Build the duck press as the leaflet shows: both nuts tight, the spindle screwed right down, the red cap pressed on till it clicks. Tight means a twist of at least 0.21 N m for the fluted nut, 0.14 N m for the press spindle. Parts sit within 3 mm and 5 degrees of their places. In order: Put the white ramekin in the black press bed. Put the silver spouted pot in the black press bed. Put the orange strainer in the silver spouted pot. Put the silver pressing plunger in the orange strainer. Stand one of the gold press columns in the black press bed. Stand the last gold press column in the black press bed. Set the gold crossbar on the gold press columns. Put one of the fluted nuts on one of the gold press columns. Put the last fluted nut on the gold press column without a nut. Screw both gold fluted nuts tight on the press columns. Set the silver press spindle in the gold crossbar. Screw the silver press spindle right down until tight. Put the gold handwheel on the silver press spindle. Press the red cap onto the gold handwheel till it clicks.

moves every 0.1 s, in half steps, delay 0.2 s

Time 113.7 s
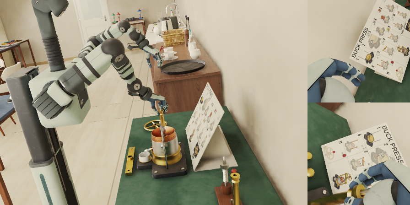C520 R486637582509599495587494549013t512527604i519551604m505553604r492536547e453544521 L485593649500600500410500543039t512486604i520435606m505435605r491466556e402556679

hold
R499500498t500505499i500498500m500496499
Rt500501500i500500501m500499500
Rt500499500i500501500m500501500
hold
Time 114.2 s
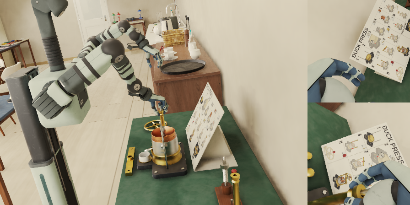C520 R486637582509599495587494549014t512526605i520551605m505554605r492536547e453544521 L485593649500600500410500543039t512486604i520435606m505435605r491466556e402556679

Rt500499500i500501500m500501500
Ri500502500m500501500
Rt500495500i500505500m500505500
Rt500490499i500509500m500509500r500499504
Rt501489499i500511500m500510500r500498505
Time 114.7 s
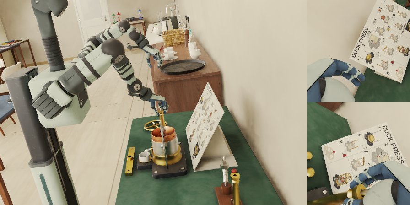C520 R486637582509599495587494549019t512524605i520554605m505557605r492536547e453544521 L485593649500600500410500543039t512486604i520435606m505435605r491466556e402556679

Rt501493500m500506500r500498505
Rr500499505
hold
R498486497
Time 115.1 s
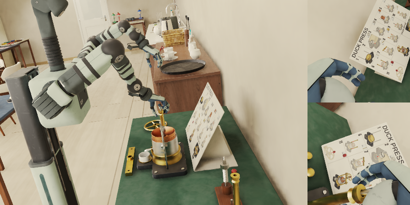C520 R486637582509599495587494549039t513514604i520564605m505566605r492533553e453544521 L485593649500600500410500543039t512486604i520435606m505435605r491466556e402556679

R498464497
R497448499
R497444499
R497444499
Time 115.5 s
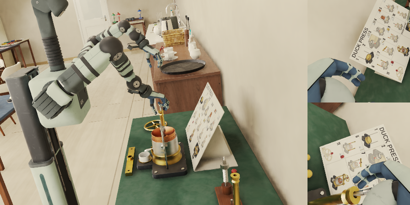C520 R486630582509599495587494549039t513514604i520565605m505566605r492533555e451540520 L485593649500600500410500543039t512486604i520435606m505435605r491466556e402556679

R498446497
R498458497
R498482497
hold
